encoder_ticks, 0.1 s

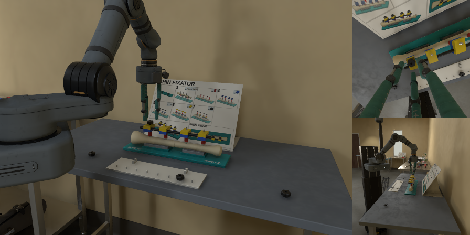R joints -8 -40 34 91 -17 64 148, 483 322 997, 1 1 -100, 89 -46 0, 42. Torso joints 799. Base. Camera 109 -679 1273, 43 87 -26, 90 -44 2
1956,1591,2429,3088,1850,2776,3737,42,799,0,0,2048

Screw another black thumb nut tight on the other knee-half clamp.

1952,1561,2395,3123,1845,2780,3698,42,799,0,0,2048
